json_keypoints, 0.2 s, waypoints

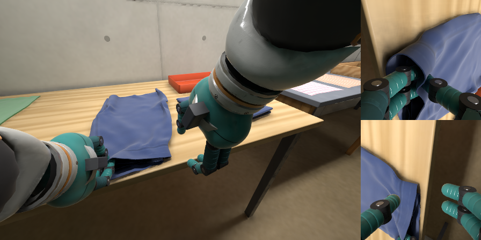R 371 -115 88, 49 9 -87, -85 -14 -50, 50, tips 0 -34 146, 12 33 146, -12 33 147. L 429 53 40, 70 -10 -71, 70 -10 71, 0, tips 0 6 145, 12 -2 147, -12 -2 146. Base. Head -20 32. Camera 192 -31 265, 80 -29 -53, -34 -94 0
{"right": {"points": [311.6, -124.9, 192.3, 400.3, -109.7, 105.7, 340.9, -119.6, 71.0], "thumb": [0.0, -33.8, 145.8], "index": [11.5, 32.7, 146.5], "middle": [-11.5, 33.1, 146.8]}, "left": {"points": [345.2, 65.2, 125.0, 436.1, 52.0, 47.1, 422.0, 54.0, 33.0], "thumb": [0.0, 6.1, 144.9], "index": [11.5, -2.4, 147.4], "middle": [-11.5, -1.7, 145.9]}, "base": [0.0, 0.0, 0.000], "head": [-0.349, 0.559]}

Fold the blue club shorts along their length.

{"right": {"points": [311.8, -124.8, 192.5, 400.5, -109.5, 105.8, 340.7, -119.5, 71.0], "thumb": [0.0, -34.0, 145.8], "index": [11.5, 33.4, 146.5], "middle": [-11.5, 33.3, 146.9]}, "left": {"points": [345.0, 70.5, 124.0, 435.9, 57.3, 46.1, 421.8, 59.4, 31.9], "thumb": [0.0, -22.4, 125.1], "index": [11.5, 23.4, 131.9], "middle": [-11.5, 21.0, 132.1]}, "base": [0.2, 0.0, 0.000]}
